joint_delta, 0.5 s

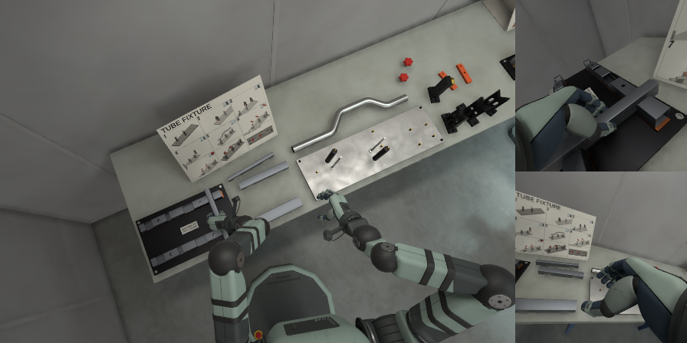R joints 153 40 58 130 53 0 22, 457 -101 301, 11 43 -89, 98 -21 1, 47, tips 12 10 105, 18 69 105, 3 69 106, -11 69 102. L joints 117 -1 26 101 67 0 108, 523 254 54, 46 7 -88, 16 -99 0, 15, tips 13 -23 105, 17 -51 105, 2 -50 105, -10 -49 102. Torso joints 751. Base. Camera 348 106 1258, 26 -3 -97, -16 -99 -1

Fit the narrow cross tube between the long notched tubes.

R500500500500500500500501t500500500r500500500 L486496496491497505503501t500501500i500499500m500499500r500499500 B500500500
